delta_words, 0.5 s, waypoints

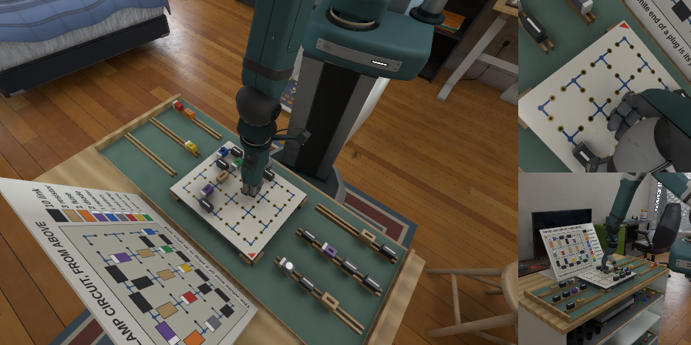R 46 519 356, 34 80 49, -45 60 -66, 26, tips 14 34 125, 23 75 99, 5 77 105. Base. Camera 599, 4 83 56, 100 -5 0

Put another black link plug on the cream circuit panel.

R right 25 up 17 near 29 tipaway 0 open 1t498500500i500500500m500500501 B500500500
